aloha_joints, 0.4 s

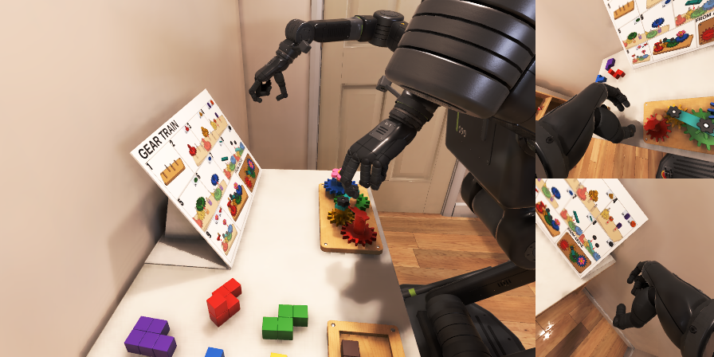R joints 135 66 -120 98 97 -54 11, 558 -340 943, 0 1 -100, 94 33 0, 29, tips 16 17 107, 16 77 108, 6 44 74, -10 40 66, -21 39 60. L joints 128 26 -100 144 84 -99 141, 334 104 906, 0 -1 -100, -90 -45 1, 36, tips 15 -21 124, 24 -73 125, 7 -72 125, -10 -40 66, -22 -39 60. Torso joints 180. Base. Camera 460 637 1235, 10 -86 -50, -99 -9 -4
[2.236, 0.452, -1.752, 2.511, 1.467, -1.735, 2.468, 0.37, 0.015, -0.021, 0.124, 0.024, -0.073, 0.125, 0.007, -0.072, 0.125, -0.010, -0.040, 0.066, -0.022, -0.039, 0.060, 2.355, 1.145, -2.099, 1.704, 1.700, -0.943, 0.198, 0.30, 0.016, 0.017, 0.107, 0.016, 0.077, 0.108, 0.006, 0.044, 0.074, -0.010, 0.040, 0.066, -0.021, 0.039, 0.060, 0.180, 0.000, 0.000, 0.000]

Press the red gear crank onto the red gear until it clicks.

done
